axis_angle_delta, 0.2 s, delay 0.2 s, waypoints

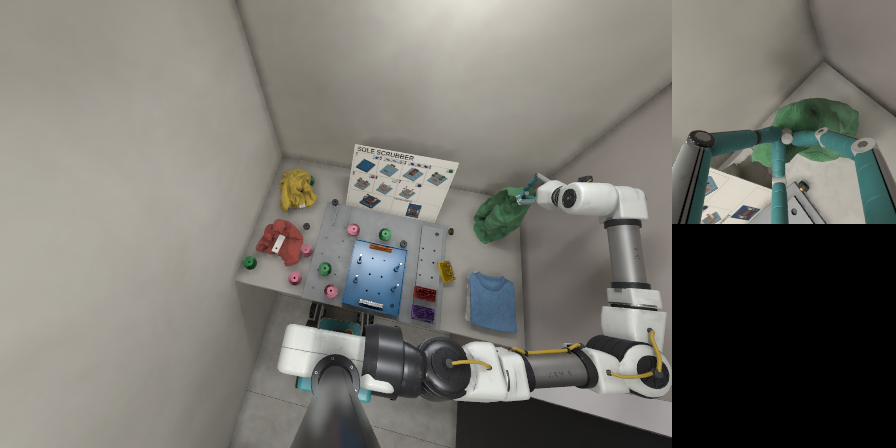R 610 -562 1118, 57 -10 -82, -82 -20 -54, 7, tips 0 -9 198, 5 13 199, -8 -2 198. Base. Camera 43 -3 1917, 40 7 -92, 16 -99 -1

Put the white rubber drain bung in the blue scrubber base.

position: 0.0 0.0 0.0; rotation: 0.44 0.84 0.31 0.5; gripper: 0.0; thumb: 0.0 1.3 -0.4; index: -1.3 -1.8 -0.7; middle: 1.8 -0.3 -0.6
base: 0.0 0.0 0.0
